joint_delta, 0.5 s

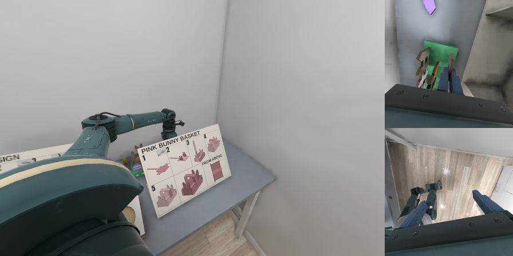R joints 26 127 -5 118 131 -95 19, 274 -395 418, 0 0 -100, 0 -100 0, 110. L joints 73 70 -84 68 -92 79 -23, 462 545 116, 0 0 -100, -35 -94 0, 6. Torso joints 439. Base. Head 41 30. Camera 97 60 592, 65 57 -50, 66 -75 0

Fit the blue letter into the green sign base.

L487497497497501485500494 B500500500 E499500
